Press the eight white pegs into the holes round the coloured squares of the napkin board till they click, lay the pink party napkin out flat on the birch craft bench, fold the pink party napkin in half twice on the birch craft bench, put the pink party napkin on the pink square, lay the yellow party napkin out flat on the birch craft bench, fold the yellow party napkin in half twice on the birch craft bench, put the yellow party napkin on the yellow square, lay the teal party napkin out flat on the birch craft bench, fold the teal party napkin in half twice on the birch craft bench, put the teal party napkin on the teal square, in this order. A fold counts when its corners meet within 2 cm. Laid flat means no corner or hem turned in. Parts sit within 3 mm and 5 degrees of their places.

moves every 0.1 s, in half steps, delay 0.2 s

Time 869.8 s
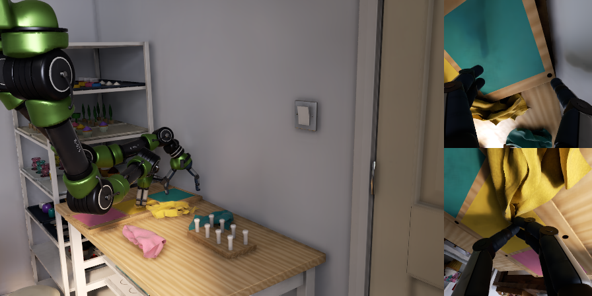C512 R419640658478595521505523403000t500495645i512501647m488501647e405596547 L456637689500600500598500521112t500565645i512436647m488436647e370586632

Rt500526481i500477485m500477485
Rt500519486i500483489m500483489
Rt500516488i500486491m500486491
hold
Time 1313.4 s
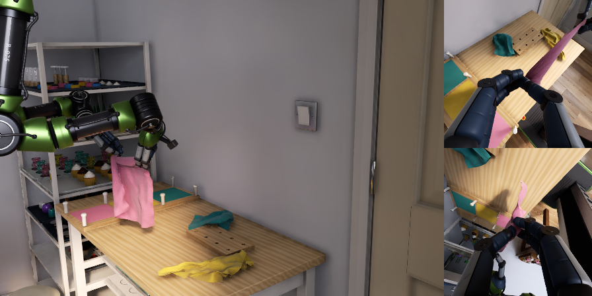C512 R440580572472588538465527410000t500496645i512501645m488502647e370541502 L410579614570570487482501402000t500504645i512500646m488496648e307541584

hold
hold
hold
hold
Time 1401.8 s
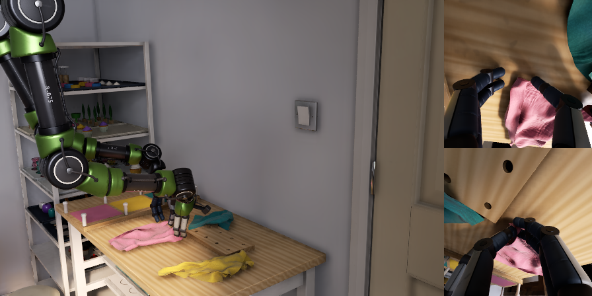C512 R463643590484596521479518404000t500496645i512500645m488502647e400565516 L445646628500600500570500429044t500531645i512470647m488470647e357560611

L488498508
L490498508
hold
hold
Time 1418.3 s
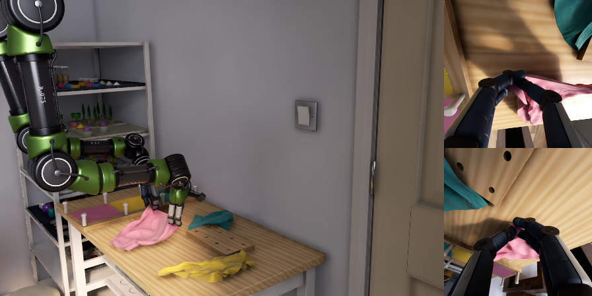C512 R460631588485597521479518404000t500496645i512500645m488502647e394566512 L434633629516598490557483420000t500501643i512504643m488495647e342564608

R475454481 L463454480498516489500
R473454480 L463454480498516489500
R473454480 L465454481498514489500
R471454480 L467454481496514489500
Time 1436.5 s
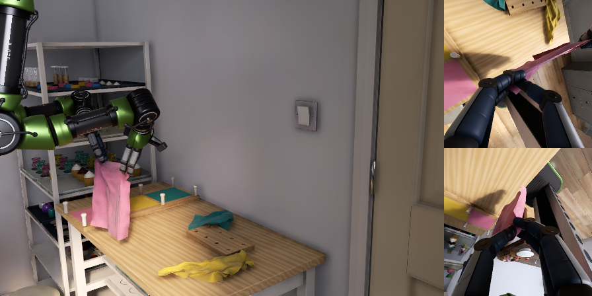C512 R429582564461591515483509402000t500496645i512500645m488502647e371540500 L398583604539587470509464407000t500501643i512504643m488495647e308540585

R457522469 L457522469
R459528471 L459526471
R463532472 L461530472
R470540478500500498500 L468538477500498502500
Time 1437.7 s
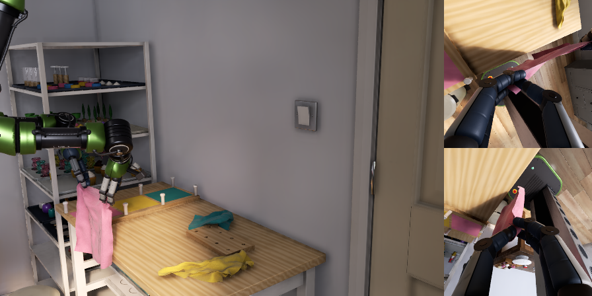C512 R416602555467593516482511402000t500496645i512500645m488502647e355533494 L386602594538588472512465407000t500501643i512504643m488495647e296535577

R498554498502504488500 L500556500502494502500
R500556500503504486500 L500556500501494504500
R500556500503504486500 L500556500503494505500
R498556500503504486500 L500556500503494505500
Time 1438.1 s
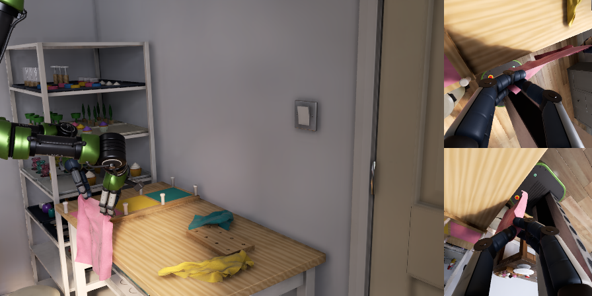C512 R416611554474595518481513403000t500496645i512500645m488502647e353532493 L386612595537589473517466408000t500501643i512504643m488495647e298536578

R498554498502504488500 L500554500501494504500
R498546500500504488500 L500546500502494502500
R500536500 L500536502502494502500
R500522500501502494500
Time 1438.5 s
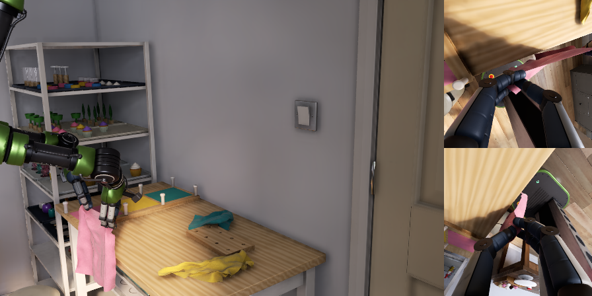C512 R416621555481596520480516403000t500496645i512500645m488502647e354532492 L386621595535590475521467408000t500501643i512504643m488495647e299537581

hold
L498502500
hold
hold
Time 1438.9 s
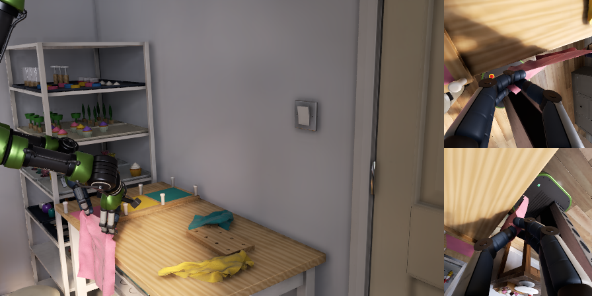C512 R416624555484597521479517404000t500496645i512500645m488502647e354532491 L386624595535591477523468408000t500501643i512504643m488495647e300538582

L500500500
hold
R502498502 L502502500
hold
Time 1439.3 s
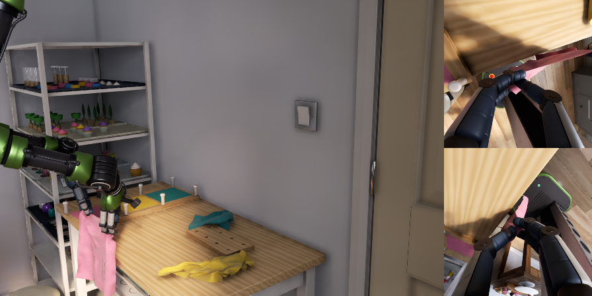C512 R416624555484597521479517404000t500496645i512500645m488502647e354532491 L386625595535591477523468408000t500501643i512504643m488495647e300538582

L502500500
hold
hold
hold
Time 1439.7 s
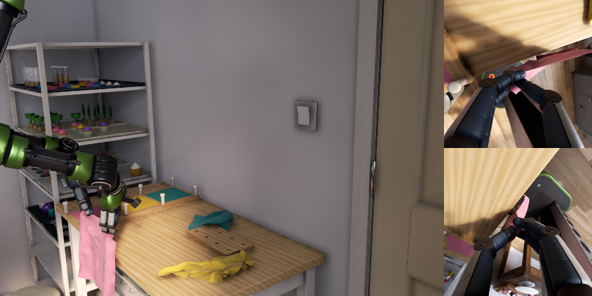C512 R416624555484597521479517404000t500496645i512500645m488502647e354532491 L386625595535591477523468408000t500501643i512504643m488495647e301538582

hold
hold
hold
hold
hold
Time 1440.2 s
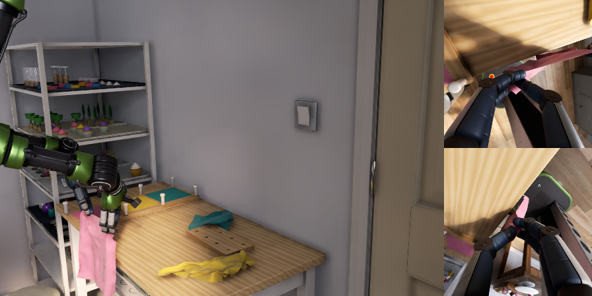C512 R416624555484597521479517404000t500496645i512500645m488502647e354532491 L386625595535591477523468408000t500501643i512504643m488495647e301538582

hold
hold
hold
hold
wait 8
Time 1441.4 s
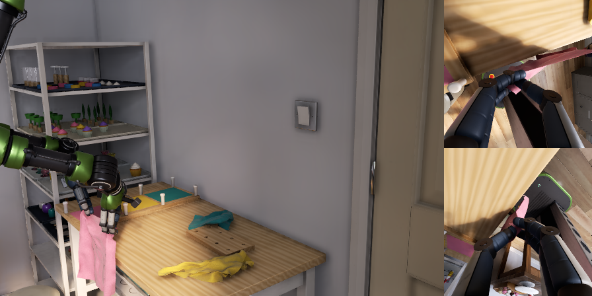C512 R416624555484597521479517404000t500496645i512500645m488502647e354532491 L386625595535591477523468408000t500501643i512504643m488495647e301538582

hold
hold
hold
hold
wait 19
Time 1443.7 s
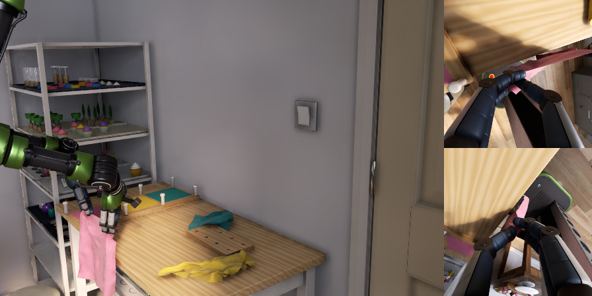C512 R416624555484597521479517404000t500496645i512500645m488502647e354532491 L386625595535591477523468408000t500501643i512504643m488495647e301538582

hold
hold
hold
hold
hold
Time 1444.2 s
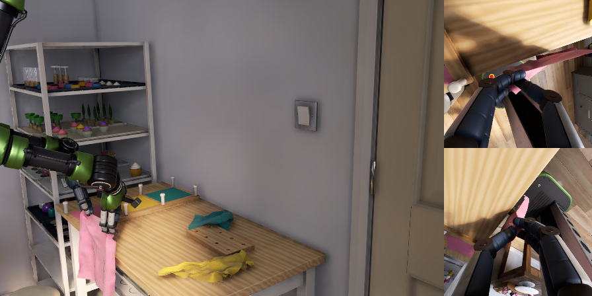C512 R416624555484597521479517404000t500496645i512500645m488502647e354532491 L386625595535591477523468408000t500501643i512504643m488495647e301538582

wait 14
R500502500 L500502500
R500512500e500512500 L500512500e500514500
R500528500e500530500 L500528500e500530500
R500544498e500546500 L500544500e500546500
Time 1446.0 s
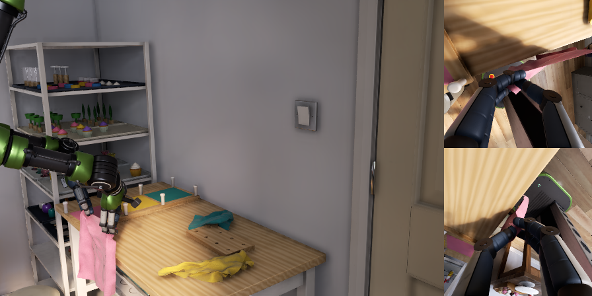C512 R416624555484597521479517404000t500496645i512500645m488502647e354532491 L386625595535591477523468408000t500501643i512504643m488495647e301538582

R500550498e498552500 L500550500e500552500
R500546500e498548500 L500544500e500548500
R500530500e500532500 L500530500e500532500
hold
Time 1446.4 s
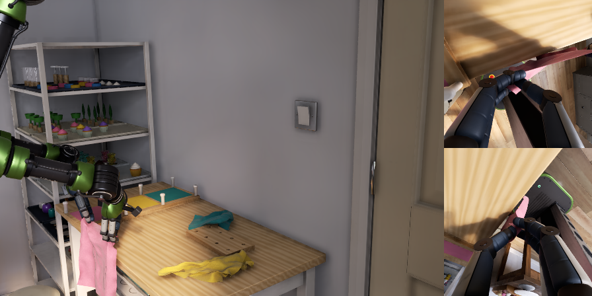C512 R416632555484597521479517404000t500496645i512500645m488502647e355538491 L386632595535591477523468408000t500501643i512504643m488495647e301544582

hold
hold
hold
hold
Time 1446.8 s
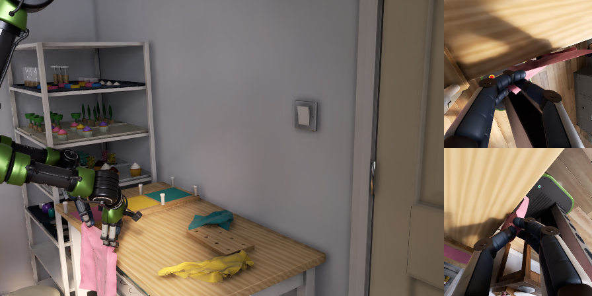C512 R416634555484597521479517404000t500496645i512500645m488502647e354542491 L386635595535591477523468408000t500501643i512504643m488495647e301548582

hold
hold
hold
hold
hold
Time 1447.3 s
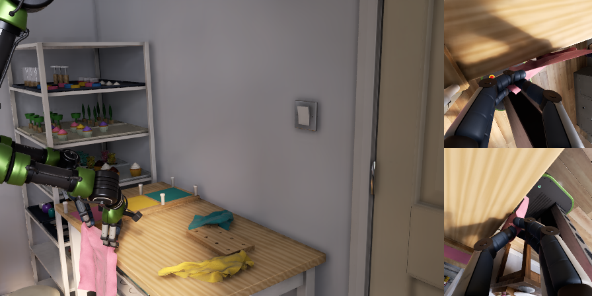C512 R416634555484597521479517404000t500496645i512500645m488502647e354542491 L386635595535591477523468408000t500501643i512504643m488495647e301548582

hold
hold
hold
hold
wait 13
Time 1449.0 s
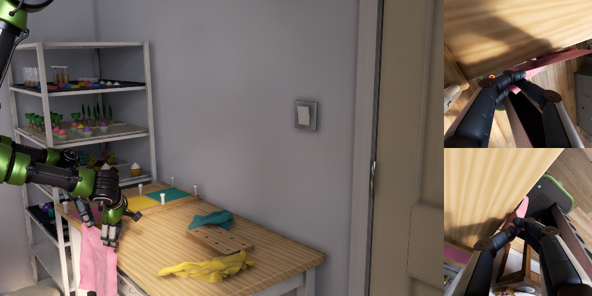C512 R416634555484597521479517404000t500496645i512500645m488502647e354542491 L386635595535591477523468408000t500501643i512504643m488495647e301548582

hold
hold
hold
R505502503 L505500505
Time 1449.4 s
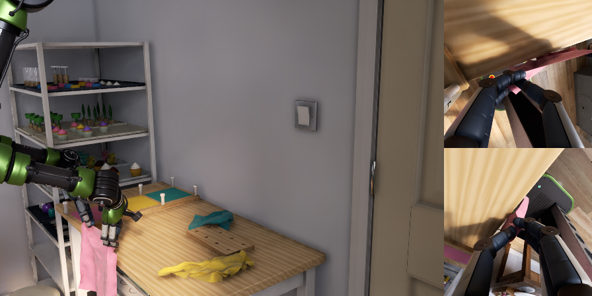C512 R416634555484597521479517404000t500496645i512500645m488502647e354542491 L386635595535591477523468408000t500501643i512504643m488495647e301548582

R513504507 L511504508
R522508513 L518506514
R526512515 L521510518
R527516516 L526512522
R529516518500500498500 L526514522
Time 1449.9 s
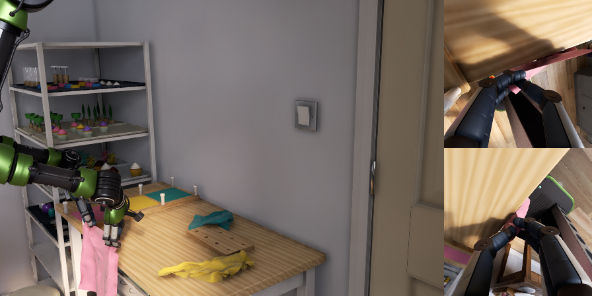C512 R418635556484597521479517404000t500496645i512500645m488502647e356543491 L388635596535591477523468408000t500501643i512504643m488495647e302548583

R529516520 L527516520
R530514522 L527516520
R528514522 L527516520
R528514522 L526514522
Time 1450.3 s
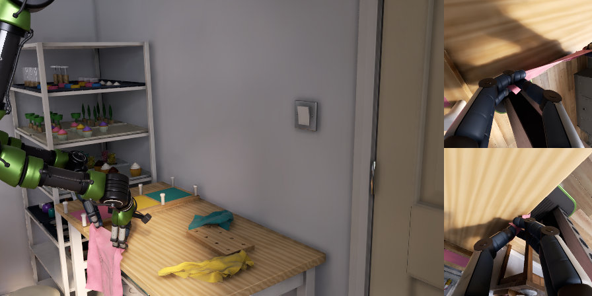C512 R423638559485597521479517404000t500496645i512500645m488502647e361546494 L392638599535591477523468408000t500501643i512504643m488495647e307550586

R526512522 L530512522
R528510522 L530512522
R529506520 L530508522
R531504520 L530504522
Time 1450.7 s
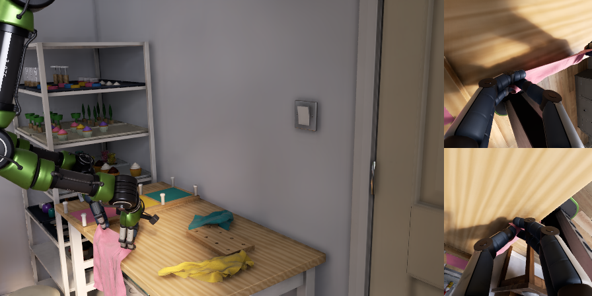C512 R427640563485597521479517404000t500496645i512500645m488502647e367548496 L397640603535591477523468408000t500501643i512504643m488495647e312552590

R529502520 L528502522
R530500522 L530502522
R530500522 L528502522
R532500523 L530500524
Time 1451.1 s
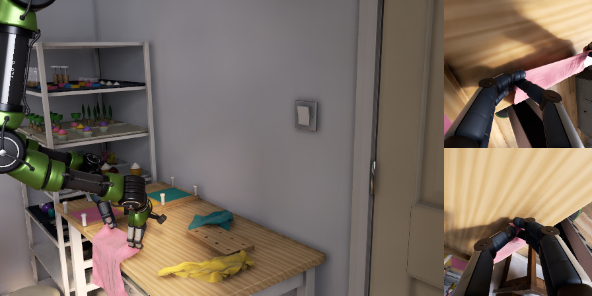C512 R432641567485597521479517404000t500496645i512500645m488502647e372550499 L402641607535591477523468408000t500501643i512504643m488495647e318553593

R530500522 L528500524
R530502522 L528500524
R530500522 L528502522
R531502520 L530500522
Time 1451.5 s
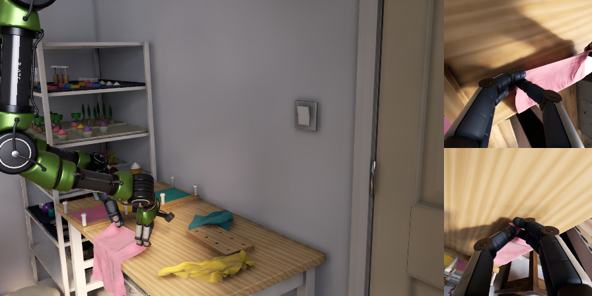C512 R438642571485597521479517404000t500496645i512500645m488502647e377551501 L407642611535591477523468408000t500501643i512504643m488495647e323553597

R531500520 L531500520
R531502520 L531500520
R532500523 L531502520
R530502522 L529502520
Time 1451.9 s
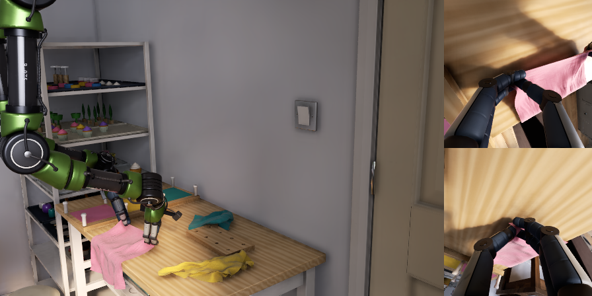C512 R443642574485597521479517404000t500496645i512500645m488502647e382552505 L413642615535591477523468408000t500501643i512504643m488495647e328553601

R530500522 L529502520
R529500520 L529502520
R531498520 L530500522
R531500520 L528500522
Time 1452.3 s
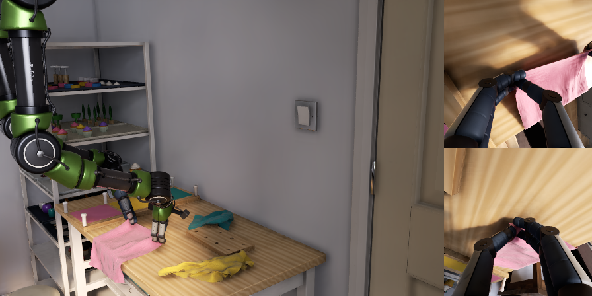C512 R448643578485597521479517404000t500496645i512500645m488502647e388553508 L418643618535591477523468408000t500501643i512504643m488495647e334553605

R532500523 L530500522
R530502522 L528500522
R531502520 L528500522
R531502518 L530500522
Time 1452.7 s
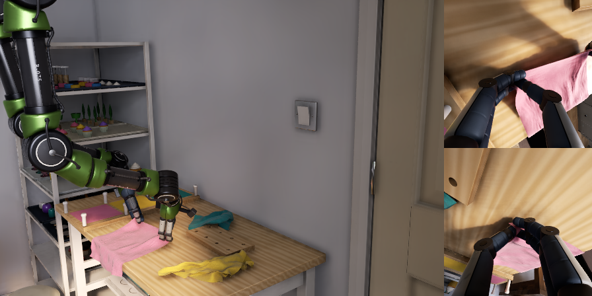C512 R453643582485597521479517404000t500496645i512500645m488502647e393553512 L423643622535591477523468408000t500501643i512504643m488495647e340552609

R529500518 L530500522
R531500520 L531500520
R529500520 L530500522
R529500520 L528500522
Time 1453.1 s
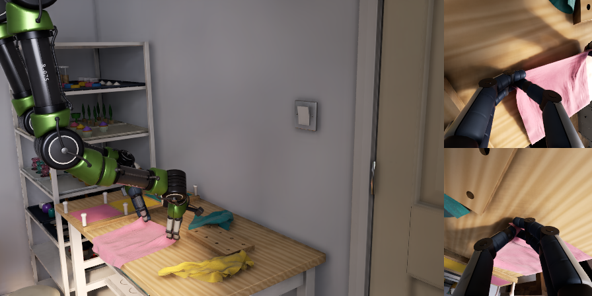C512 R459643586485597521479517404000t500496645i512500645m488502647e399553515 L428643626535591477523468408000t500501643i512504643m488495647e346550613

R523500517 L525500519
R518500514 L518500514
L511498508
R504498503
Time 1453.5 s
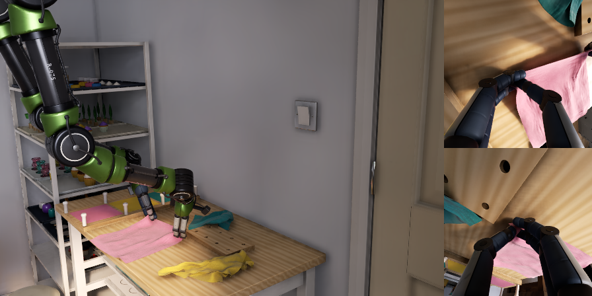C512 R464644589485597521479517404000t500496645i512500645m488502647e404552519 L433644630535591477523468408000t500501643i512504643m488495647e353548618

hold
hold
hold
hold
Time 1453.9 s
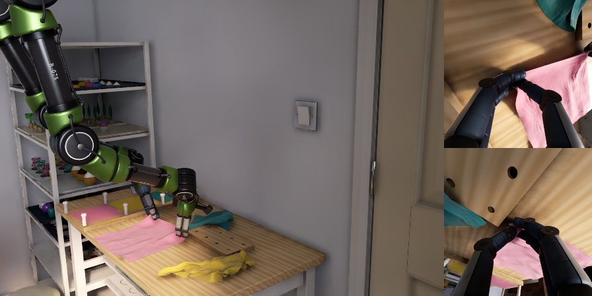C512 R465644591485597521479517404000t500496645i512500645m488502647e406552520 L435644631535591477523468408000t500501643i512504643m488495647e355547620

hold
R498498498 L496498497
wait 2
L498498500
hold
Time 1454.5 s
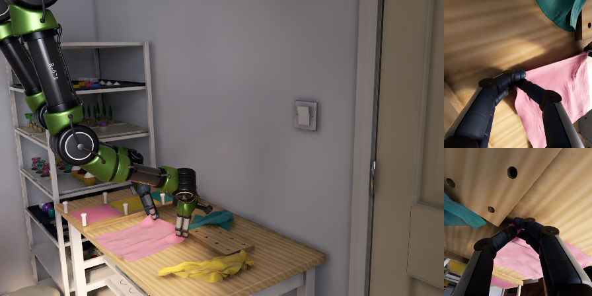C512 R465644590485597521479517404000t500496645i512500645m488502647e406552520 L435644631535591477523468408000t500501643i512504643m488495647e355547619

hold
hold
hold
hold
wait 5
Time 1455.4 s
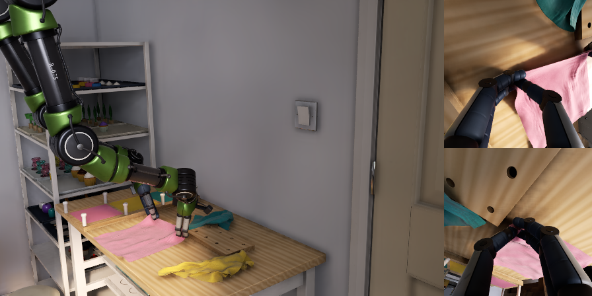C512 R465644590485597521479517404000t500496645i512500645m488502647e406552520 L435644631535591477523468408000t500501643i512504643m488495647e355547619

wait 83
R498500500 L500500502
R500502500 L503502505
R502504502 L507504507
R502506502 L507504507500502500500
R502504500 L507504505
R502502500 L505504505
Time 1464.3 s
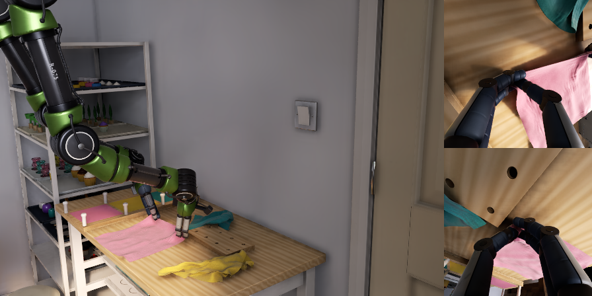C512 R465644591485597521479517404000t500496645i512500645m488502647e406552520 L435644631535591477523468408000t500501643i512504643m488495647e356546621

L502502502
hold
L498498500
hold
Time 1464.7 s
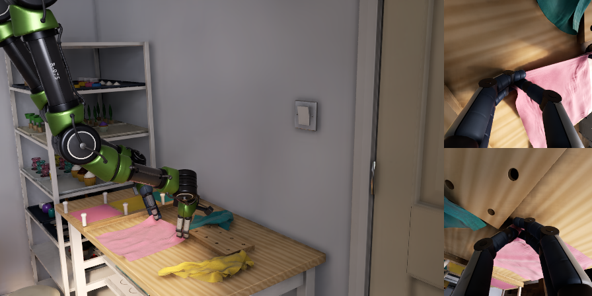C512 R465645591485597521479517404000t500496645i512500645m488502647e407552521 L436645632535591476522467408000t500501643i512504643m488495647e359544623

hold
hold
hold
hold
hold
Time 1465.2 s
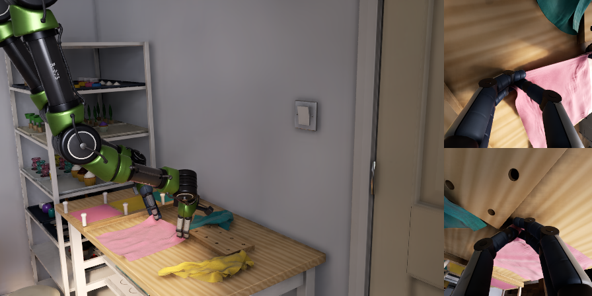C512 R466645591485597521479517404000t500496645i512500645m488502647e407552521 L436645632535591476522468408000t500501643i512504643m488495647e359544623

Lt500473481
Lt500477486i500513492m500524487
R498498498t500531478i500478486m500474483 Lt500480488i500511494m500522489
Rt500520487i500488492m500484490 Lt500491494i500501498m500511493
Rt500499497i500506499m500504497 Lt500510500i500485502m500494498
Rt500485500i500517501m500516499 Lt500522502i500477503m500483499
Rt500482501i500519502m500518500 Lt500524503i500475503m500481499
R498498500t500482502i500518502m500516501 Lt500520503i500481503m500482501
Rt500493501i500508501m500507501 Lt500507501i500492501m500484501
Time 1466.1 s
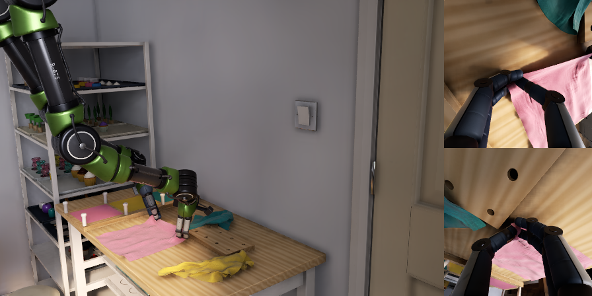C512 R466645591485597521479517404000t500493644i512506645m488506645e407552521 L436645632535591476522468408000t500508643i512495644m488491646e359544623

R498500500500500502500t500499500i500502500 Lt500501500m500486502
R498500500m500499500 Lm500486502
Ri500500501 Lm500487503
Rt500501500m500499500 Lm500487504
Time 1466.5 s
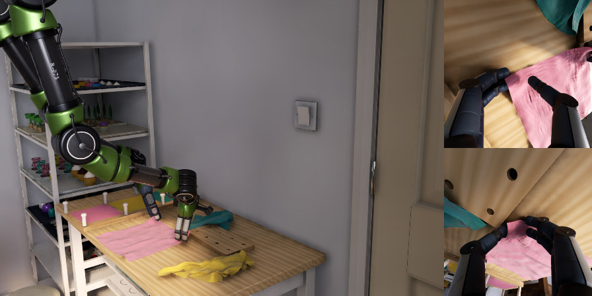C512 R465645591485597521479517404025t500478645i512520646m488520646e407552521 L436644632535591476522468408029t500525646i512477647m488480644e359544623

Lm500487504
Lm500486504
Lm500486504
Lm500486505
Lm500485505
L496504499500500498500
Lm500484505
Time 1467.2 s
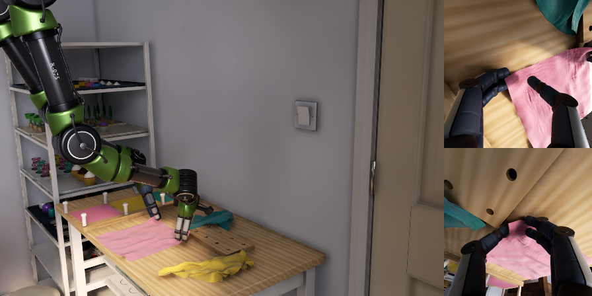C512 R465645591484597520479517404022t500480645i512519647m488519646e407552521 L436644632535591477522468408029t500525645i512477647m488479645e359544623

hold
Lm500483505
R500498498 L495504503m500482504
R505492493 L494502509m500481504
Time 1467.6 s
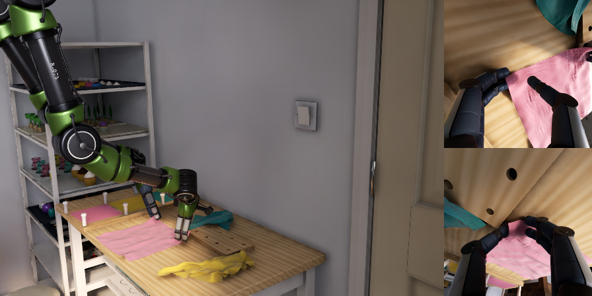C512 R465645591484597520479517404022t500480645i512519647m488519646e408552521 L436644632535591477522468408029t500525645i512477647m488479646e358545622

R511484488 L491496516
R513474486502500498500 L486488520500498500500m500480504
R513468484 L482480519
R510464482 L481472515m500485502
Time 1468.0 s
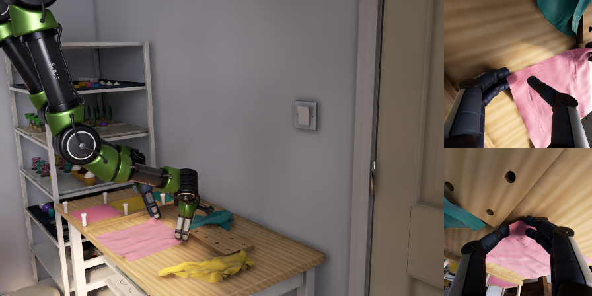C512 R466644590484597521479517404022t500480645i512519647m488519646e407552520 L436644634535591477522468408030t500525645i512477647m488478647e358545623

R507466483 L484470511m500491500
R505470485 L486472507m500507498
R504480489 L491480504m500514497
Lm500514497
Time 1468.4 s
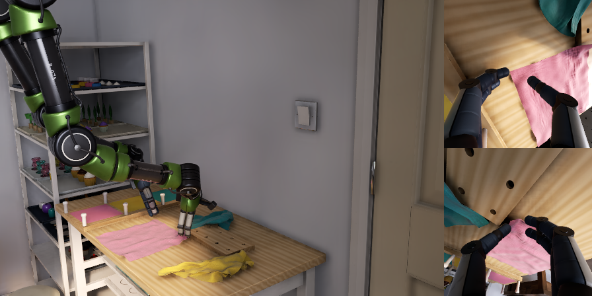C512 R468638587485596521479518404022t500480645i512519647m488519646e405552518 L433640637535591477523468408038t500525645i512477647m488461650e353547621

R500496498 Lm500509498
Lm500505499
hold
hold
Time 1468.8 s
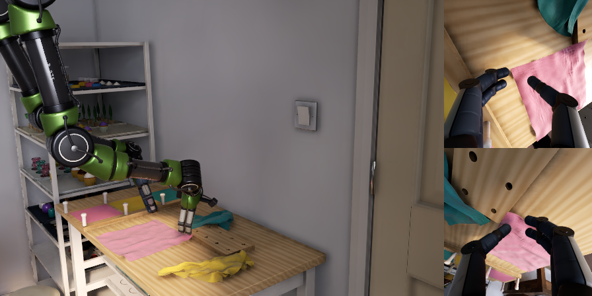C512 R469636586485596521479518404022t500480645i512519647m488519646e404552518 L432637637535591477523468408031t500525645i512477647m488475647e351548619

R496494497498496498500t500495500i500505499m500505500 L499494496501496504500t500505500i500494500m500495500
R495490497497490495500t500486500i500513499m500514500 L498488491502490509500t500513500i500486500m500487500
R491486496493484493500t500479500i500521500m500521500 L497484485504484513500t500521500i500478500m500479500
R489482496491480492500t500474500i500526500m500526500 L495480483505480515500t500525500i500474500m500474500
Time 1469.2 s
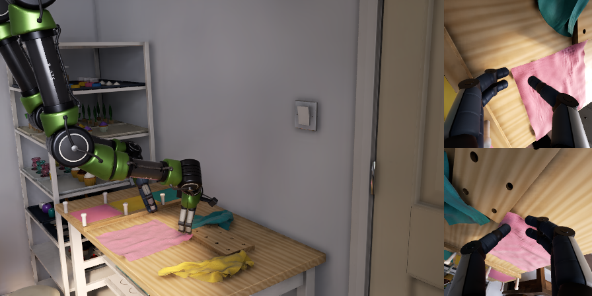C512 R469636586485597521480518404027t500478645i512521647m488521646e404552518 L433637637535591478524468408035t500527646i512475647m488475647e351548619

R489480496491478492500t500478500i500523500m500523500 L497478483507476518500
R489480496492476490500 L498476481506476520500i500489499
R488480498492476490500i500508500 L497476483506476520500
R488480498492476490500t500497500 L497476483506476520500
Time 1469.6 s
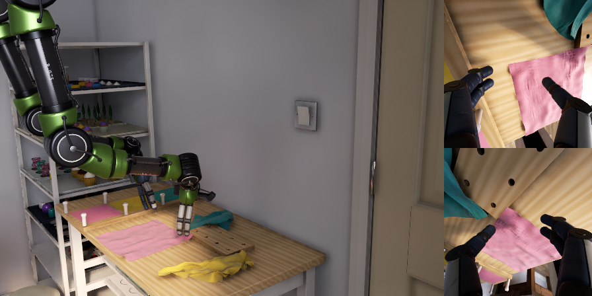C512 R468633585488598515492514401081t500450646i512548647m488548647e403552517 L432634635528595484538474411085t500552646i512449647m488449647e346550614

R490478498492476490500 L495476483506474520500
R489480496492478490500 L497476483508474520500
R489480496492478490500 L495476483508476520500
R489480496492476490500 L495476483506476520500
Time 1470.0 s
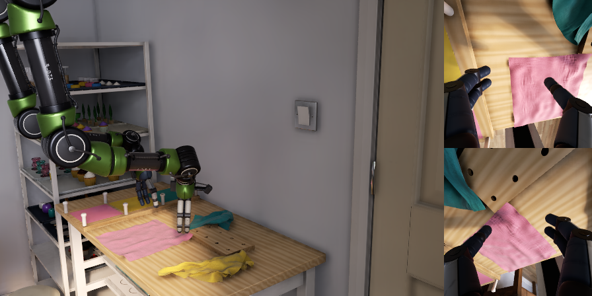C512 R466630585492599509507509401090t500446646i512553647m488553647e402553517 L432630632518598491553483417089t500554646i512447647m488447647e342551609

R489480496492476490500 L496476481506476520500
R488480498491478492500 L498478481507476518500
R490482498493480493500 L497480485507480516500
R492486498495484495500 L498484489506484511500
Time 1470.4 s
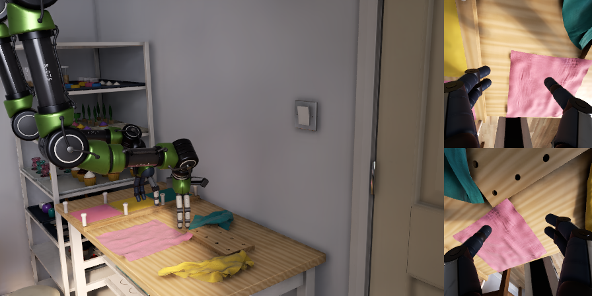C512 R465626584497600503521504402090t500446646i512553647m488553647e401553517 L431627629507600497566493425089t500554646i512447646m488447647e340552607

R494492499 L497490493503490507500
R496496499498496498500 L499494496
L498498500500498502500
L498498500
